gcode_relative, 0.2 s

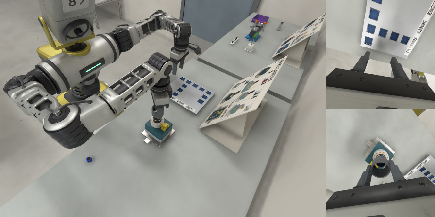R 399 41 153, 0 0 -100, -74 67 0, 47. L 293 368 107, 0 0 -100, 0 -100 0, 58. Base. Camera 637 -310 665, -34 55 -76, 82 57 5

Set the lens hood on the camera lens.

T1 G91 G1 X-0.8 Y0.4 Z-3.1 A0.0 B0.0 C0.0 S41.0
